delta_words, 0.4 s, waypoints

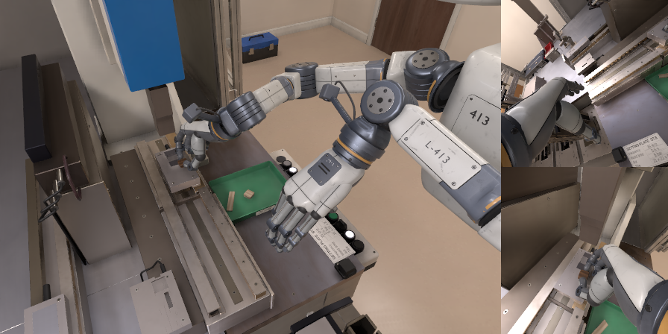R -160 524 572, -41 88 -24, -55 -3 84, 8, tips 18 31 107, 18 62 109, 6 45 66, -10 42 58, -21 41 53. L 81 447 349, 0 100 0, 89 0 46, 96, tips 15 12 123, 21 -106 124, 4 -106 125, -13 -107 122, -28 -104 102. Camera 632, -1 68 73, 100 1 0

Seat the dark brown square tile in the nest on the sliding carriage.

R left 26 down 4 away 31 cw 6 close 8t500502498i501496498m500500500r500500500l500500500 L right 0
